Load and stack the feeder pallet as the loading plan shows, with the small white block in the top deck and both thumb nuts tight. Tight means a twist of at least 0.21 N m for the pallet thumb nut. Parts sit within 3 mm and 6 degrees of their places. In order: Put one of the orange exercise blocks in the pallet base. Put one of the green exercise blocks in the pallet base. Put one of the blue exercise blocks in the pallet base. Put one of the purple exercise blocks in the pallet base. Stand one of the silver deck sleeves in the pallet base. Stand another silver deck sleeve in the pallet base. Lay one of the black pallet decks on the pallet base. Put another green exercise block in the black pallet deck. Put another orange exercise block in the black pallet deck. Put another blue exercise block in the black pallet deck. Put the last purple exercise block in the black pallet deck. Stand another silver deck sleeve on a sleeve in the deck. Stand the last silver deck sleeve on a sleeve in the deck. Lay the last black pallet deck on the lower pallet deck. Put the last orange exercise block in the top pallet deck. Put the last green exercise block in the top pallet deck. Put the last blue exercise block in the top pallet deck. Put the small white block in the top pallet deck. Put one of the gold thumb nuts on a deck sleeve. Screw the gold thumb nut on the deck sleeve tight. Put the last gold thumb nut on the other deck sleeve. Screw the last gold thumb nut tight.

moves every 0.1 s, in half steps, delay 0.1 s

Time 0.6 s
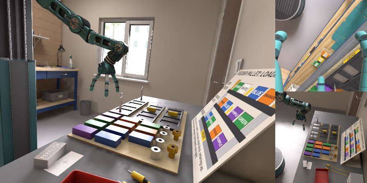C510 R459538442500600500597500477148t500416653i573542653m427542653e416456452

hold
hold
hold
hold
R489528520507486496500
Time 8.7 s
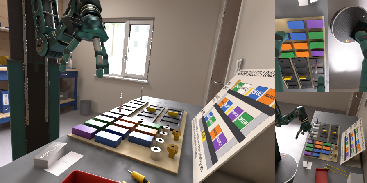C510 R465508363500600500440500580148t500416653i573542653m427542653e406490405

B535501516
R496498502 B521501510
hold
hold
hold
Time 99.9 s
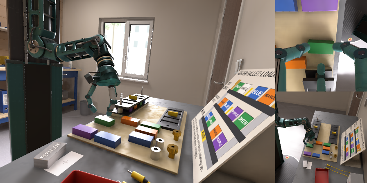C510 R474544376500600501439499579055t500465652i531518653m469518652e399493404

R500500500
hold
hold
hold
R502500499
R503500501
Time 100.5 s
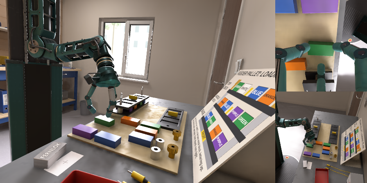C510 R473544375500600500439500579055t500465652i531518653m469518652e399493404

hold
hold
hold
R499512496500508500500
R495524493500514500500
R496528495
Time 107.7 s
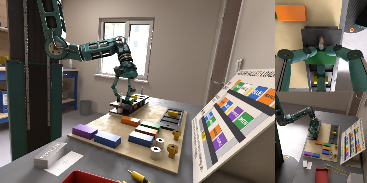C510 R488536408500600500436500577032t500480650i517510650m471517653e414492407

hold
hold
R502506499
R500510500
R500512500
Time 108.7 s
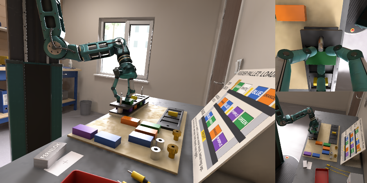C510 R488538408501600500436501577032t500480650i517510650m471517652e414492407

hold
hold
R498506501
R498498501
R500492500
R500486500
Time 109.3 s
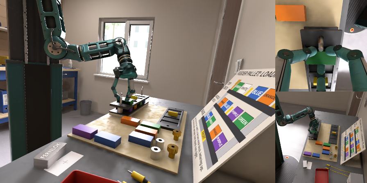C510 R488538408500600500436500577032t500480650i517510650m471517653e413492406

R498486501
hold
hold
hold
R502504499
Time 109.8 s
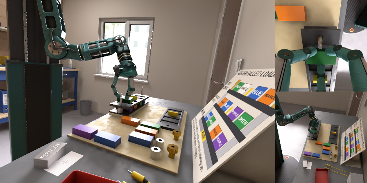C510 R488536408500600500436500577032t500480650i517510650m471517653e414492407

R501508497
R499510498
R497512499
R498512501
R500512500
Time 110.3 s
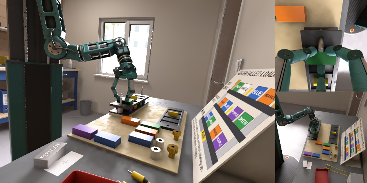C510 R488538407500600500436500577032t500480650i517510650m471517653e413492406

R500514500500502500500
hold
hold
R500504500
R500496500
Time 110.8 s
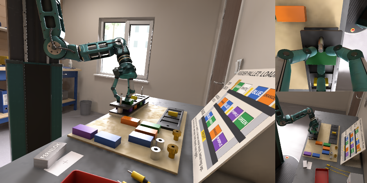C510 R488538407501600500437501577032t500481650i517510650m471517652e413492406

R500490500
R500484500
R498486501
R498494501
hold
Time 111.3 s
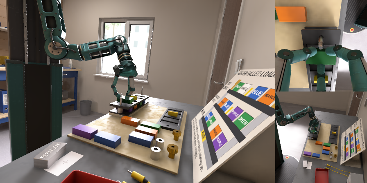C510 R488536407500600500437500578032t500480650i517510650m471517653e414492407

hold
R503498501493498505500
R503498501484496508500
R501498502481496507500
R501498504483496506500
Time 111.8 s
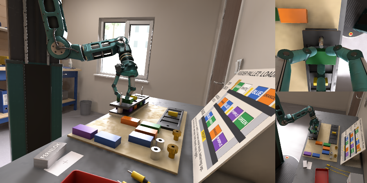C510 R488536407497600492435504576032t500480650i517510650m471517653e416491408

R501502502489496504500
R500508500
R499510498500500500500
R499510498
R500508500
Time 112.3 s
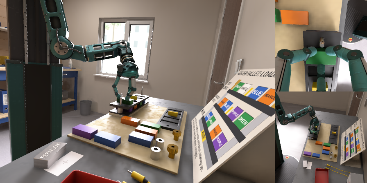C510 R488537407495599485434508575032t500480650i517510650m471517653e417491409

R500506500
R500504500
hold
hold
R500502500t500501499i495497497m516491494
R500500500t500494501i502501500m509495497
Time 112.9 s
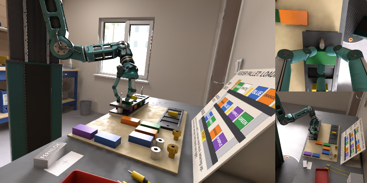C510 R488538407495599485434508575032t500480650i517510650m471517653e417491409

Rt500487502i511506502m501499499
Rt500485503i514508503m498501500
Rt500487502i514508502
Rt500493501i508504501m497502500
Rt500498500i502501500m499501500
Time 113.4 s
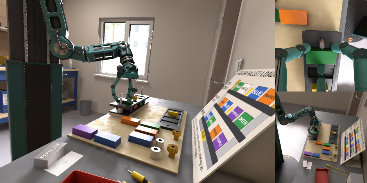C510 R488538407495599485434508575054t500464652i531518653m469518652e417491409

hold
R499486503t500495500i504503500m495503500
R499462504504502499500t500489500i510506500m490506500
R502448495506504498500t500484500i514508500m486508500
R505446477506504498500
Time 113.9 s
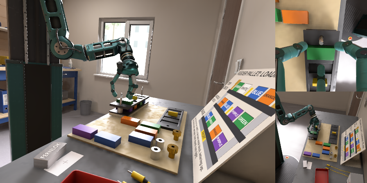C510 R488533408496599487435507575070t500456652i537521653m463522653e418491409

R516458454506502498500
R530476436506502498500t500498500
R543498423504502499500
R551520418504500499500
R558536418505500496500
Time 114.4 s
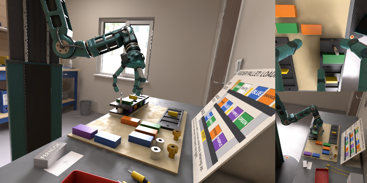C510 R496527392497600492436504577089t500447652i546526653m454526652e423490406

R559546422505500496500
R556552425505500496500
R554554430505500496500
R547548441505502496500
R537538455503502497500
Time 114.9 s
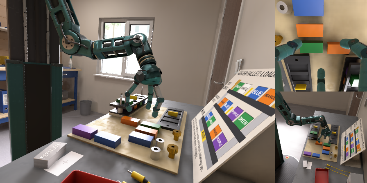C510 R511540372498600498436500577089t500447652i546526653m454526652e435486399

R522524473503500497500
R509510490
hold
hold
hold
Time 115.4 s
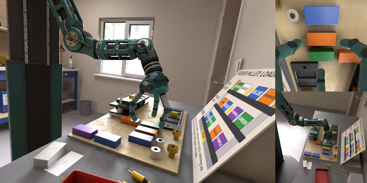C510 R516544367500600500437500577089t500447652i546526653m454526652e440483395

R500502500
R500510500
R498522501
R501528502
R501528502
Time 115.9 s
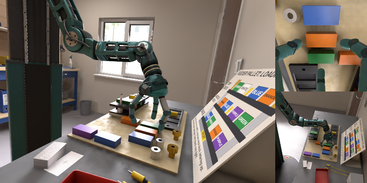C510 R515547367500600500437500577089t500447652i546526653m454526652e440483395

R500522500
R500516500
R500508500
R500504500
hold
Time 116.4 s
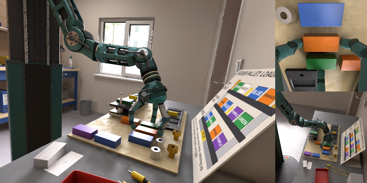C510 R516552368500600500437500577089t500447652i546526653m454526652e441482395

hold
hold
Rt500505500i490494500
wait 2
Rt500503500i490494499
Rt500505500i489493498
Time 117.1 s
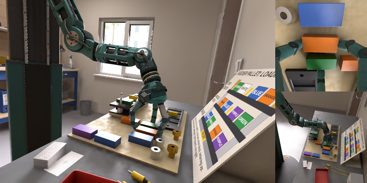C510 R515552368500600500437500577083t500450653i540523653m454526652e441482395

Rt500507500i488493498
Rt500510499i488493497
Rt500512498
Rt500515498
hold
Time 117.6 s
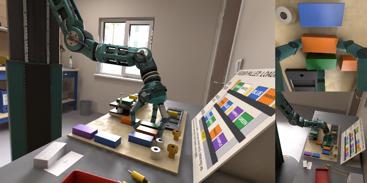C510 R515552368500600500437500577081t500449653i538522653m454526652e441482395

hold
R500484500
R499468503
R497460522
R493458547
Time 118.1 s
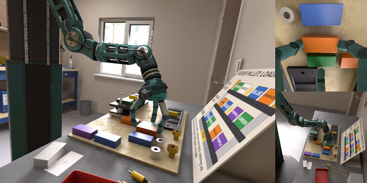C510 R516548368500600500437500577081t500451653i539523653m454526652e440483395

R493456570
R494458585
R493464594
R493466600
R494466602
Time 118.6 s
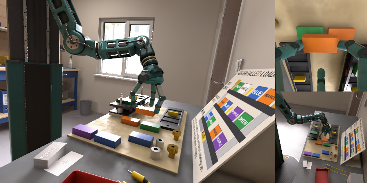C510 R514537387500600500437500577081t500452653i539523653m454526652e436485403

R494468604
R495470606
R494470608
R494472608
R493476605
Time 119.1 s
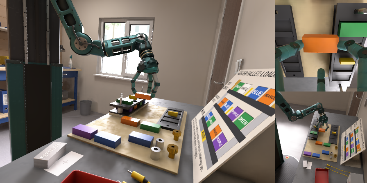C510 R512529416500600500437500578081t500452653i539523653m454526652e437484413

R493478606
R493480606500498500500
R494484604
R495492599
R497502586
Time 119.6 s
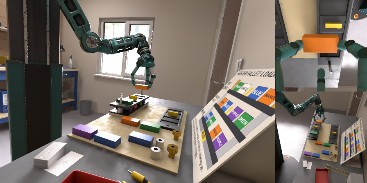C510 R510524445501600500436501577081t500452653i539523653m454526652e442479427

R498514571
R499530551
R500542530
R499548509500502500500
R499544496
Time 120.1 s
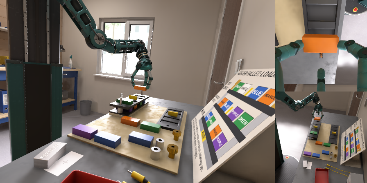C510 R509530462500600499436501577081t500452653i539523653m454526652e444473436

R497526492
hold
hold
R500498500
R500500500
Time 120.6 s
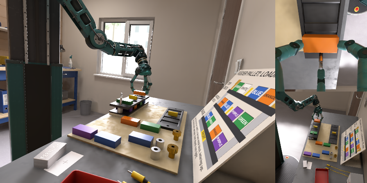C510 R509536461501600500437501578081t500452653i539523653m454526652e444474436

R500504500500498500500
R498510501
R497512499501498502500
R498512501
R500512500
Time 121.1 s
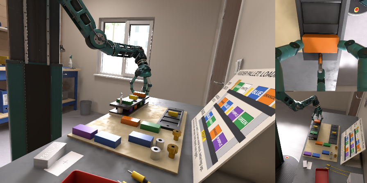C510 R508538461500600500436500577081t500452653i539523653m454526652e444474436

R500510500
hold
hold
Rt500489500i509505500
Rt500481499i512507500
Rt500481499i512507500
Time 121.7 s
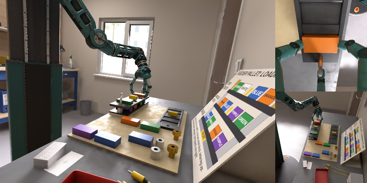C510 R508540461500600500436500577082t500451653i540523653m454526652e445473436

Rt500490499i509505499
Rt500503500i501501499
Rt500508501i498499500
Ri497498500
Rt500504500
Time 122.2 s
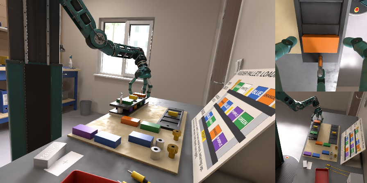C510 R508540461500600500436500577099t500438652i551529652m454526652e445473436

Rt500502500
hold
hold
R500474500t500502500i497498500m502499500
R500446500t500508500i493496500m507496500
R501434496t500512500i489494500m510494500
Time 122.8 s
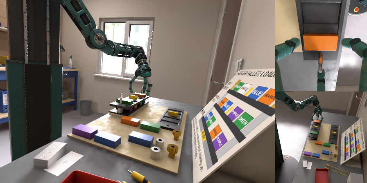C510 R508536461500600500436500577093t500443653i548528652m455526652e444474436

R500438489t500512500i490494500m510494500
R501452468t500512500i490494500m510494500
R500470445t500511500i491495500m504497500
R500486422500500500500t500505500i496498500m504498500
R499496407m501500500
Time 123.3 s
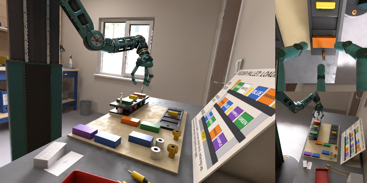C510 R509523453500600500436500577060t500461653i534519652m467519653e443476432

R500504398t500505498i494496498m508495498
R499510394t500503500i498499500m501499500
R498516393t500505499i494497499m505497499
R498518393t500499501i501501501m497502501
R498520393
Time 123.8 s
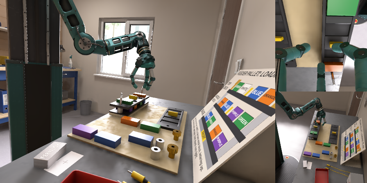C510 R509525424500600501436500577050t500466652i529517652m472516652e438483417

R498522393
R498522393
R498524393500502500500
R498524393
R498526393
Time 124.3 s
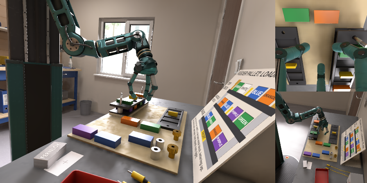C510 R508532395500600501436499577055t500464653i531518652m469518653e433486406

R499526394497500499500
R499526396
R498526399
R497526401
R498524410
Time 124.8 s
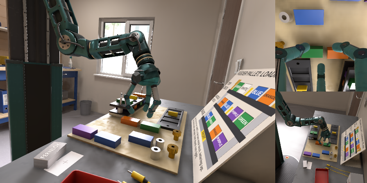C510 R508539366500600501436499577055t500464653i531518652m469518653e433486396

R499522420499502498500
R500518434
R499512449
R499508473
R499502492
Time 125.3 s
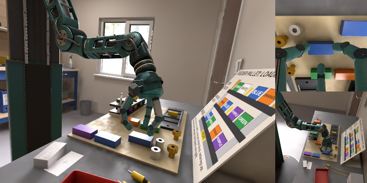C510 R508544348500600501437500578055t500464653i531518652m469518653e436483388

hold
hold
hold
hold
R500514500
R500526500
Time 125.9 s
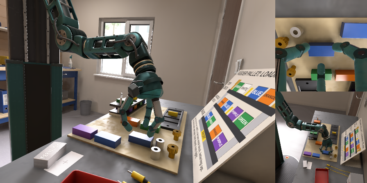C510 R508544347500600500437500578055t500464653i531518652m469518653e436483388

R500528500
R500524500
R500518500
R500512500
R500508500
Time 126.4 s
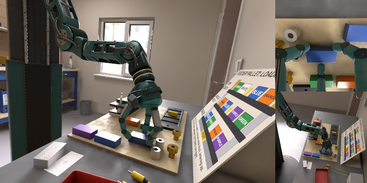C510 R508551347500600500437500578055t500464653i531518652m469518653e437483388

hold
hold
hold
Rt500506500i495497500m505497500
R500502500t500512500i490494500m510494500
Rt500512500i490494500m511494500
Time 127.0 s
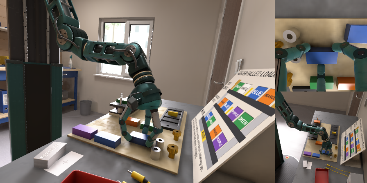C510 R508552347500600500437500578050t500467653i529517652m471517653e437483387

Rt500503500i489494500m499500500
Rt500503499i497498499m506497498
Rt500507497i493496496m512493495
Rt500511495i489494493m517490493
R500498500t500511495i487493493m518489492
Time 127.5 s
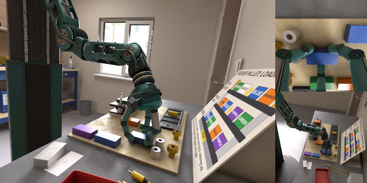C510 R508552347500600500437500578040t500474652i522513652m471517653e437483387

R500484500m518489493
R499470504t500508497i490494496
R499464532
R499462562
R499462587
